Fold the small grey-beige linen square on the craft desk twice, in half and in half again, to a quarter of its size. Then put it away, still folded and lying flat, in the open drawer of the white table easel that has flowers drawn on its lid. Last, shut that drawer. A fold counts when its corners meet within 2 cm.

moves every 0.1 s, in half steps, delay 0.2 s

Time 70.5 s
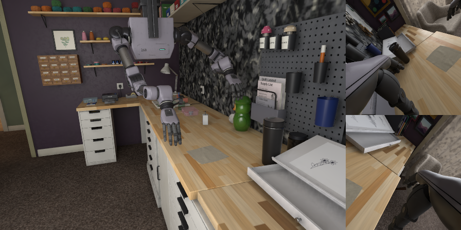C515 R496590481500600500525500403096t515488623i526605624m505606625r484606622l460602603e442534572 L584560566500600500475500597096t515512623i526395624m505394625r484394622l460398603e587502671

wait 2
Lr501511501l500502501
Lr504542494l505524507
Lr505562467l511553495
Lr503548448l512559467
Lr501520459l507536454
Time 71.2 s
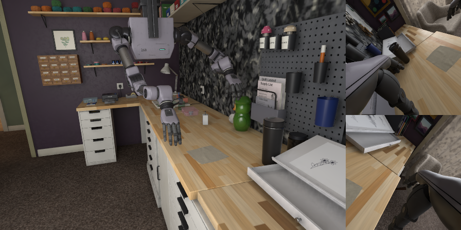C515 R496590481500600500525500403096t515488623i526605624m505606625r484606622l460602603e442534572 L584560566500600500475500597096t515512623i526395624m505394625r487426619l464415609e587502671

Lr500503479l501508468
Lr500500492l499498486
Ll500499494
hold
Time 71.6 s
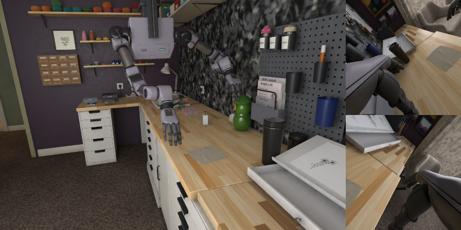C515 R496590481500600500525500403096t515488623i526605624m505606625r484606622l460602603e442534572 L584560566500600500475500597096t515512623i526395624m505394625r489460569l473463564e587502671

Rr501490501l500498501
Rr504458494l505476507
Rr505437467l511447495
Rr503451447l512441467
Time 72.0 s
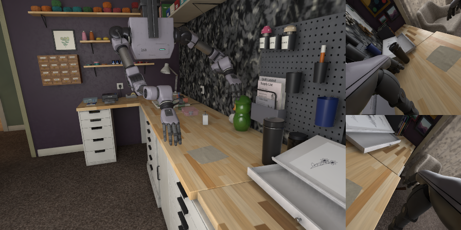C515 R496590481500600500525500403096t515488623i526605624m505606625r485598623l461600604e442534572 L584560566500600500475500597096t515512623i526395624m505394625r489460566l473463560e587502671

Rr501480456l507464454
Rr500498479l501492468
Rr500501493l499502486
Rl500501494
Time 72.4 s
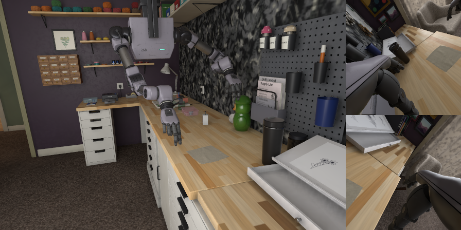C515 R496590481500600500525500403096t515488623i526605624m505606625r489539570l474536569e442534572 L584560566500600500475500597096t515512623i526395624m505394625r489460566l473463560e587502671

B500499502
B501495506
B501489511
B502484517
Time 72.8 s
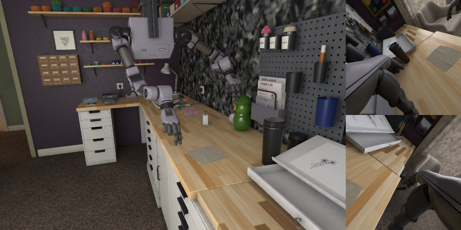C515 R497590481500600500526500403096t515488623i526605624m505606625r489540566l473537560e442534571 L584560566500600500474500597096t515512623i526395624m505394625r489460566l473463560e587502671

B503479523
B504474528
B504469533
B505464539
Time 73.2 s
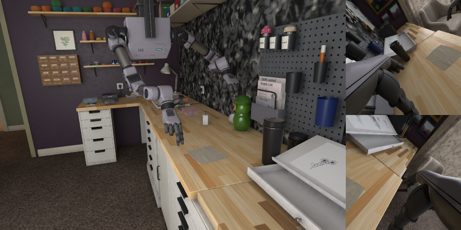C515 R499590481500600500531500405096t515488623i526605624m505606625r489540566l473537560e439534568 L581560570500600500469500595096t515512623i526395624m505394625r489460566l473463560e579502675

B506460544
B506456548
B507452552
B508448557
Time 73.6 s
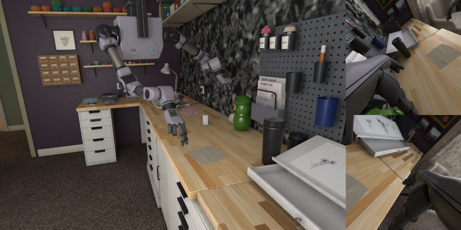C515 R502590480500600500543500410096t515488623i526605624m505606625r489540566l473537560e433534560 L573560578500600500457500590096t515512623i526395624m505394625r489460566l473463560e560502682

B510443563
B510441564
B511438568
B511436571
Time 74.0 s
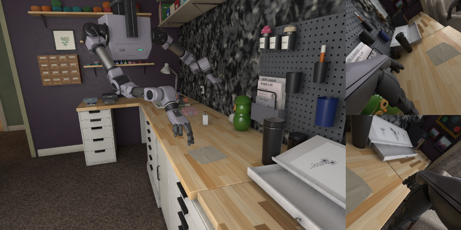C515 R507590479500600500558500418096t515488623i526605624m505606625r489540566l473537560e425534546 L559560589500600500442500582096t515512623i526395624m505394625r489460566l473463560e530502688

B512432575
B512430576
B513428579
B513428580
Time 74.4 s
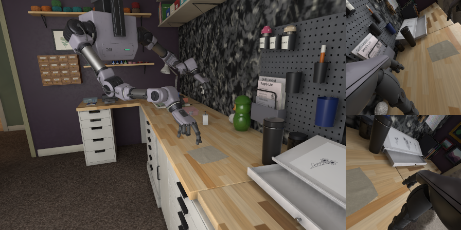C515 R513590479500600500574500433096t515488623i526605624m505606625r489540566l473537560e419534528 L541560598500600500426500567096t515512623i526395624m505394625r489460566l473463560e492502688

B513428580
B514425582
B514425582
B514425582
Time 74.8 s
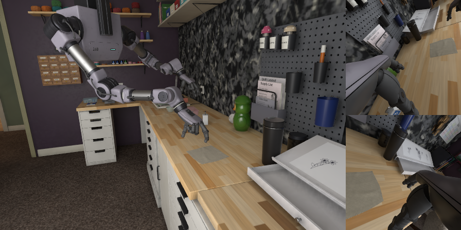C515 R521590482500600500588500452096t515488623i526605624m505606625r489540566l473537560e418534506 L519560603500600500412500548096t515512623i526395624m505394625r489460566l473463560e450502679

B513427580
B513428579
B513428580
B513429578
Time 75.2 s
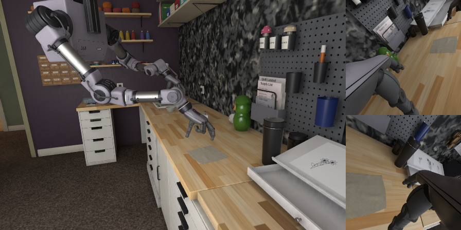C515 R527590485500600500597500475096t515488623i526605624m505606625r489540566l473537560e421534484 L496560602500600500403500525096t515512623i526395624m505394625r489460566l473463560e411502660

B512432575
B511435571
B511437570
B510439567
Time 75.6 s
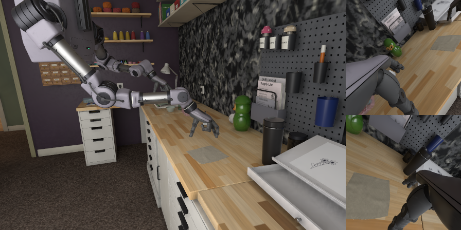C515 R532590490500600500600500497096t515488623i526605624m505606625r489540566l473537560e429534465 L475560597500600500400500503096t515512623i526395624m505394625r489460566l473463560e378502633

B509444561
B509446559
B508451554
B507455550
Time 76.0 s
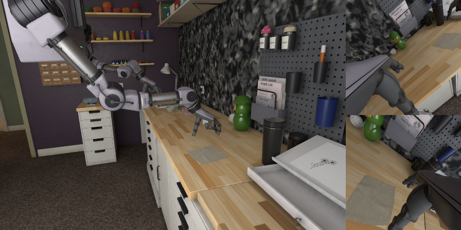C515 R535590495500600500599500517096t515488623i526605624m505606625r489540566l473537560e440534450 L459560589500600500401500483096t515512623i526395624m505394625r489460566l473463560e356502605

B506460544
B505463540
B504468534
B503473529
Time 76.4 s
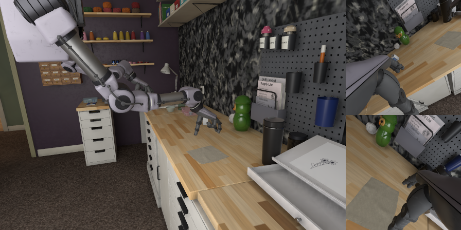C515 R537590499500600500595500531096t515488623i526605624m505606625r489540566l473537560e449534440 L448560581500600500405500469096t515512623i526395624m505394625r489460566l473463560e343502580

B503478525
B502483519
B502488513
B501493507
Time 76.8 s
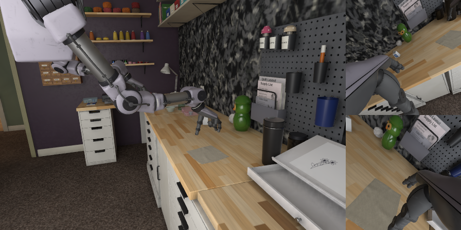C515 R538590501500600500592500539096t515488623i526605624m505606625r489540566l473537560e456534435 L442560575500600500408500461096t515512623i526395624m505394625r489460566l473463560e338502565

hold
hold
hold
hold
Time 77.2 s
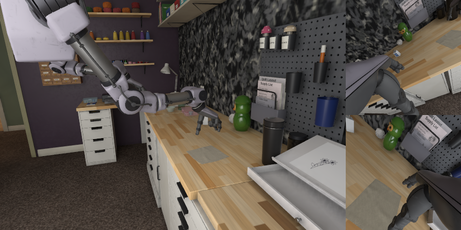C515 R538590502500600500591500541096t515488623i526605624m505606625r489540566l473537560e458534433 L441560574500600500409500459096t515512623i526395624m505394625r489460566l473463560e336502560

R514508484501508492500t500501500i500499500m500499500 L502506512502498498500t500499500i500501500m500501500
R528516469500516484500t500504501i500496501m500495500 L507510527502494496500t500496501i500504501m500505500
R536520458501520478500t500507501i499493501m500492500 L508514529502494496500t500493501i499507501m500508500
R538518459501520476500t500510501i499491501m500490500 L508514531502494496500t500490501i499509501m500510500
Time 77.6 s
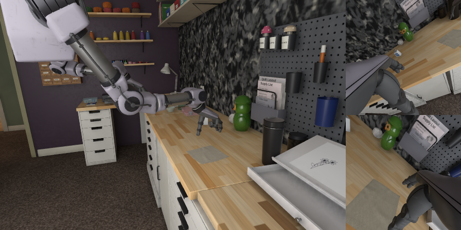C515 R540591500504600500593496537096t515489623i526604625m505606625r489540566l473537560e458534433 L441561576501600501409501458096t515511623i526396625m505394625r489460566l473463560e336503560

R536516456504518472500t500511500i499490500m500490500 L508518533502492496500t500489500i499510500m500510500
R536512458504516470500t500511500i499490500m500489500 L510520534502492496500t500489500i499510500m500511500
R533508460506514471500t500510500i499490500m500489500 L512522530502494498500t500490500i499510500m500511500
R531504464508510471500t500510500i499490500m500489500 L513524528502494498500t500490500i499510500m500511500
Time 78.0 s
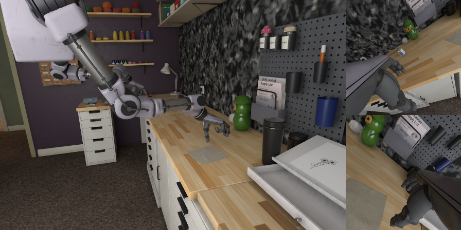C515 R549595490522597501595478524076t515501624i525592626m505593625r489540566l473537560e456537429 L443564583503600502412504453076t515499624i525408626m505407625r489460566l473463560e339511556

R529502465508506469500t500511500i499490500m500490500 L515526526501492496500t500489500i499510500m500510500
R524498471510502469500t500511500i499490500m500490500 L515528522501492496500t500489500i499510500m500510500
R521492479512496471500t500510500i499490500m500489500 L520532519500494498500t500490500i499510500m500511500
R516490482512492471500t500508500i499494500m500495500 L524534513498496498500t500492500i499506500m500505500
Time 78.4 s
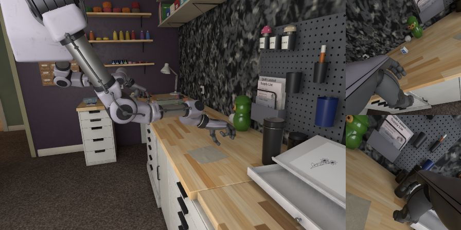C515 R556595483543590504589457516050t515514624i523579626m505579625r489540566l473537560e453540425 L446569589506600503414506449049t515486624i523421626m505421625r489460566l473463560e344520550

R514490488514488474500t500502500i500495500m500496500 L527536508496496498500t500498500i500505500m500504500
R506488497515484476500t500503500m500498500 L530536504496498498500t500497500
R501488504513478479500t500506499i500495499m500495499r500500499l500500499 L537538497496498498500t500494499i500505499m500505499r500500499l500500499
R497488508512474483500t500501500i500500499m500499500r500499500l500500499 L541538491494500497500t500499500i500500499m500501500l500500499
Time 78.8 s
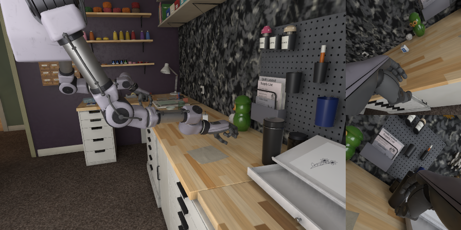C515 R560593480559579516577439516033t515522624i523570626m505571625r489540566l473537560e451542421 L451577592507600501416506446033t515478624i523430626m505429625r489460566l473463560e352530544

R493488511511472489500t500499500i500501500r500500501l500501500 L546538484494502497500t500501500i500499500l500499500
R488490517511472493500t500498500r500500501l500500501e502504486 L549536480494502499500t500502500l500500501
R488492517508472497500e496500503 L547532476494502499500r500500501
R488494517506472501500e497500506 L546526476494504497500
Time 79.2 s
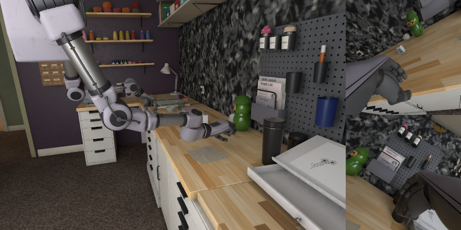C515 R559590483562570535566429524030t515524624i522569625m505569625r489540566l473538559e450543418 L461585589509600497415505447030t515476624i522431625m505431625r489460566l473462559e364538537

R484496518505474505500 L548526472494506497500
R482500516503472508500 L559526463494506497500
R482500514500470512500 L568524454492508497500
R484502512496470516500 L571522447492510497500
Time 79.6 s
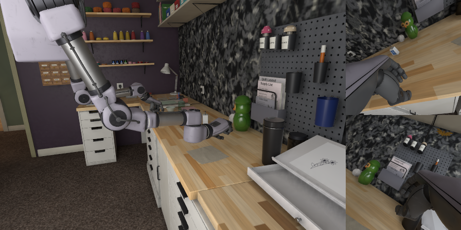C515 R555589488553569550561429534030t515524624i522569626m505569625r489540566l473537560e450543418 L471591583510599491414504449030t515476624i522431626m505431625r489460566l473463560e377543531

R483506510493474519500 L572518445492512497500
R485506506491478521500 L572512441492512497500
R488504502489480523500 L575508437492514497500
R491504495487484524500 L575504433492514497500
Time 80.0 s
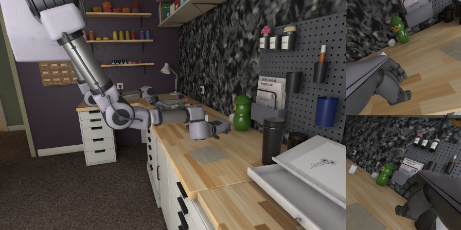C515 R551590490532576556561438549030t515524624i522569626m505569625r489540566l473537560e452542418 L487596571511598485410503456030t515476624i522431626m505431625r489460566l473463560e392545523

R491504491484488526500 L574500429494516497500
R496502487483492526500 L572496429495516495500
R498502486483496526500 L570492430495516495500
R500500482481500526500 L568488428495516495500
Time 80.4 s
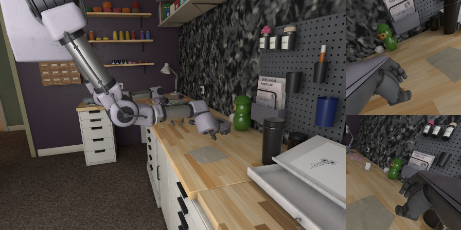C515 R548591489512585551565455562030t515524624i522569626m505569625r489540566l473537560e455541419 L503596556511597479406503466030t515476624i522431626m505431625r489460566l473463560e406543516

R503498478481502524500 L564486430497516496500
R503496478481504520500 L557484431497516496500
R503494476481506520500 L553482434497516496500
R503494476482508518500 L549480436497514496500
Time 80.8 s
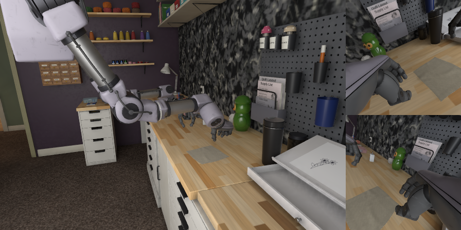C515 R547591484495592539571476566030t515524624i522569626m505569625r489540566l473537560e459539421 L517594541511596474403505478030t515476624i522431626m505431625r489460566l473463560e418540509

R504494482484508514500 L537484450498510498500
R503496492 L519492474498506498500
hold
R498502500 L498500502
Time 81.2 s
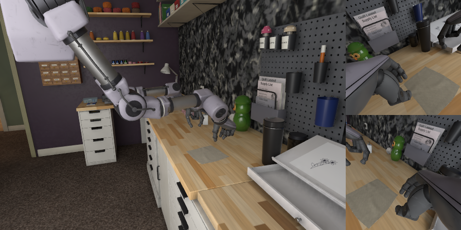C515 R548590479486595528577492564030t515524624i522569626m505569625r489540566l473537560e461537423 L526590529511595471401507487030t515476624i522431626m505431625r489460566l473463560e426536504

hold
R500504500 L500504500
R500516500e498516500 L500516500e500516500
R500532500e498534500 L500532500e500534500
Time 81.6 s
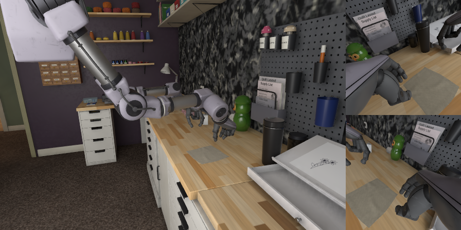C515 R548590479486595528576492564030t515524624i522569626m505569625r489540566l473537560e462537423 L526590529511595471401508487030t515476624i522431626m505431625r489460566l473463560e426536504

R498546500e498544500 L500546500e500544500
R500550500e500544500 L500550500e502544500
R500544500e500542500 L500544500e500542500
R502534500e498542500 L500534500e500542498
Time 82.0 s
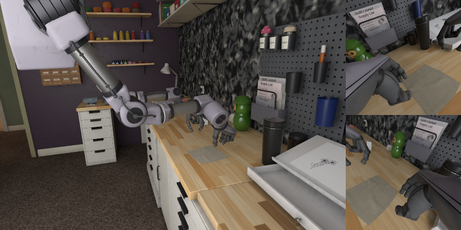C515 R548598479486595527576493564030t515524624i522569626m505569625r489540566l473537560e462543423 L526598529511595471401508487030t515476624i522431626m505431625r489460566l473463560e426542504

R500518500e498528502 L500518500e500528498
hold
hold
hold
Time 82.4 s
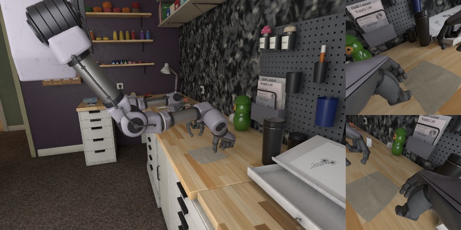C515 R548604479486595528576492564030t515524624i522569626m505569625r489540566l473537560e462551423 L526604529511595471401508487030t515476624i522431626m505431625r489460566l473463560e426550504

hold
R498510512496500498500 L506510497504500502500
R498524528492500497500 L513524494508500503500
R497544552487502494500 L526542489513500506500
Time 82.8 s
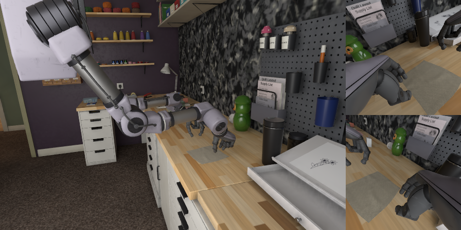C515 R548604479487595527576492564030t515524624i522569626m505569625r489540566l473537560e461551423 L526604529511595471401508487030t515476624i522431626m505431625r489460566l473463560e426550504

R497556566483502492500 L530558484519500509500
R495558566483500492500 L530558484519500509500
R497552554485500494500 L526554485515500506500
R498538532491500495500 L515538492
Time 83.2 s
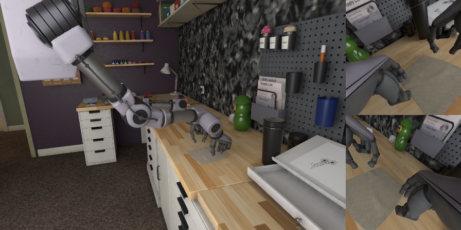C515 R547614491490598518577496564030t515524624i522569626m505569625r489540566l473537560e464546432 L532614527506598481401504488030t515476624i522431626m505431625r489460566l473463560e433545503

R498528514 L507528495504500501500
R496520501 L500520498
R500510500 L498512500
R498508498
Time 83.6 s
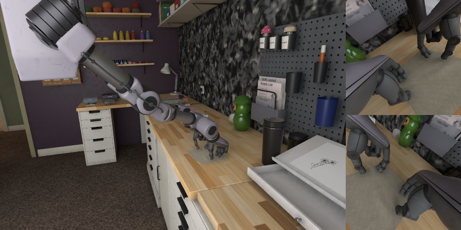C515 R547622496493599512576497565030t515524624i522569626m505569625r489540566l473537560e471536440 L535622525504599486401502488030t515476624i522431626m505431625r489460566l473463560e442537504

Rm500502501 Lm500498501
Rt499502501 Lt499498501
Lm500497501
Rm500503501
R494508497t499502500 L494508499
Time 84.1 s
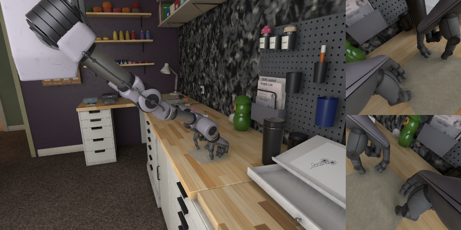C515 R548622496494599512576497565031t516523624i522569626m505568625r489540566l473537560e473534440 L535622525504599487401503488030t516477624i522431626m505432625r489460566l473463560e443536505

Rt499505500i500498500m500499501 L494506497t499496500i500502500m500501501
R494506497t499508499i499494500m500495500 Lt499493499i499506500m500505500
Rm500495500 Lt499493499
Rt500506500i499494500m500494500 Lt500494500i499506500m500506500
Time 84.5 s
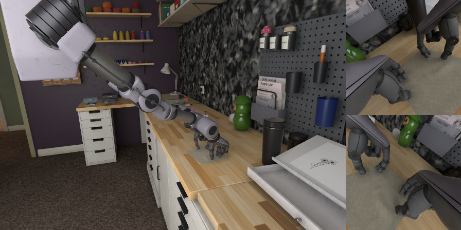C515 R548622497493599512576497564028t515525625i522568626m505568626r489540566l473537560e473534440 L535622526504599487401502488028t515475625i522432626m505431626r489460566l473463560e443536505

Ri499494500m500495500 Lt500496500i499506500m500505500
Rt500504500i499494500m500495500 Lt500496500i499506500m500505500
Rt500505500i499494500m500495500 Lt500495500i499506500m500505500
Rt500506500i499494500m500495500 Lt500495500i499506500m500505500
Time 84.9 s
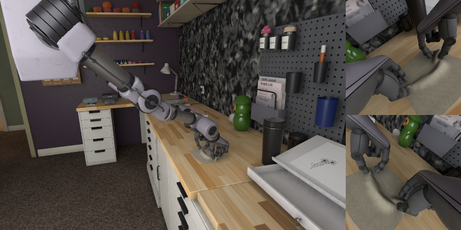C515 R548622497494599512576497565014t515532625i522560626m505562625r489540566l473537560e472535440 L535622525505599487401503488014t515468625i522440626m505437625r489460566l473463560e443536505

Rt500505500i499493500m500495500 Lt500495500i499507500m500505500
Rt500506500i499493499m500495500 Lt500495500i499507499m500506500
Rt500506499i499493498m500495500 Lt500495500i499507498m500505500
Rt500508499m500495500 Lt500494500m500506500
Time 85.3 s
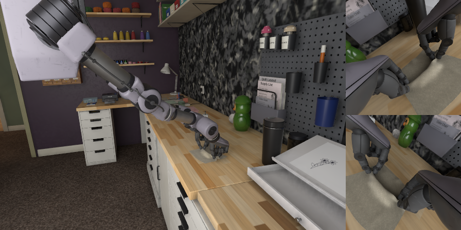C515 R548622497494599512576497565001t515538625i521553626m505556625r489540566l473537560e472535440 L535622525505599487401503488002t515462625i521447626m505442625r489460566l473463560e443536505

Rt500503499i500497499m500495500 Lt500492500m500506500
Rm500495500 Lt500492499m500506500
Rm500494500 Lm500506499
Rt501507498i500496499m500499499r500500499l500500499 Lt501492498i500501500m500503499l500500499
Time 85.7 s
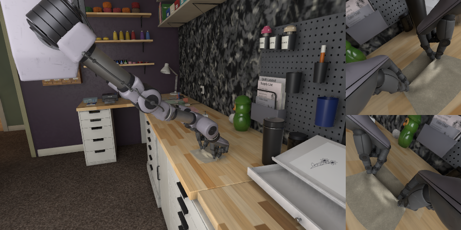C515 R548622497494599512576497565000t514539625i521552626m505552626r489540566l473537560e472535440 L535622525505599487401503488000t514459626i521451625m505447626r489460566l473463560e443536505

Rt502511497i500495498m500498498r500500497l500500497 Lt502488497i500504499m500504498r500500498l500500498
Lm500504497r500500497l500500497
Rr500500497l500500497 Lr500500497
Rr500500497 Lm500504498r500500497l500500498
Rr500500497l500500498 Lr500500497l500500498
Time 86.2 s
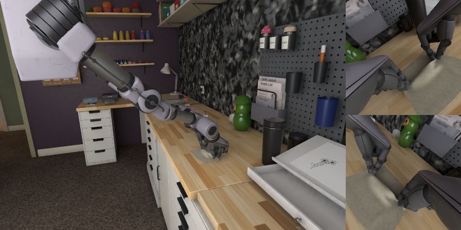C515 R548622497494599512576497565000t514540625i521552626m505551625r489540564l473537558e472535440 L535622525505599487401503488000t513457625i521449626m505448626r489460565l473463558e443536505

Rl500501498 Lr500500497l500500498
Rr500501498 Lr500499498l500499498
hold
Rr500501499l500501499 Lr500499499
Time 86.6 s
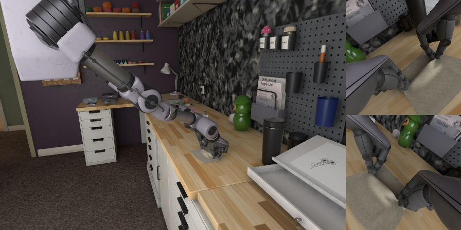C515 R547622497494599512576497565000t514540625i521552626m505551625r489540560l473538554e472535440 L535622525505599487401503488000t513457625i521449626m505448625r489460560l473462555e443536505

R495500493e502492498 L492500501r500499499l500499499e500492502
R495486493e502478498 L492486501e500478502
R496466498e500464498 L496466499e498466500
R502450500t501508498m500498499e492466497 L502450500t502491498i500504499e493466495
R502446500l500500501e486470496 L500446500m500503499r500500501l500500501e489470493
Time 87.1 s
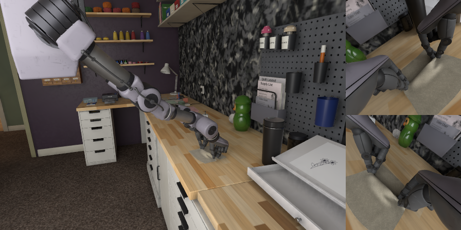C515 R547621496493599512576497565000t514540625i521552626m505551625r488541559l473539553e472533440 L534621525504599487401502488000t513457625i521449626m505449625r488458559l473461553e443534505

R498454500r500500501e492466497 L498454500e493466495
R498460500e498460500 L500460500t502490497i500505498e500460498
R502460500e502458500 L502462500t502500499i500501499m500501499r500501502l500501502e502458500
R500464500e504456501 L500464500r500501504l500501503e502458500
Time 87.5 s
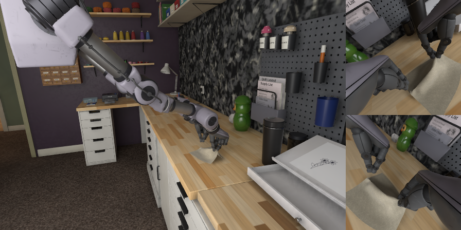C515 R547610496493599512576497565000t514540625i521552626m505552625r488541559l473539554e470526439 L534610525504599487401502488000t513456625i521448626m505449626r488458560l473461554e441527504

R498474500e516444504 L498474500m500501500r500501504l500501503e511446507
R500488500 L500488500t501497499i500502500m500501500r500501503l500501503
Lt501494498i500503499m500502499r500500501l500500501
Lt501495499
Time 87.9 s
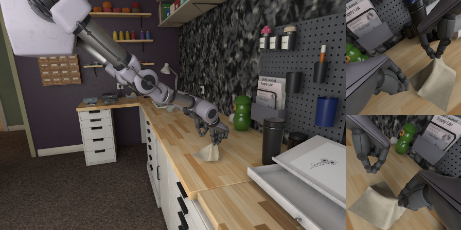C515 R547603496493599512576497565000t514540625i521552626m505552625r488541560l473539554e471516440 L534603525504599487401502488000t514458625i521448625m505449625r489459563l473462557e442517505

R498500500 Lt501496499i500502499
Lm500501500
Lt501497499
hold
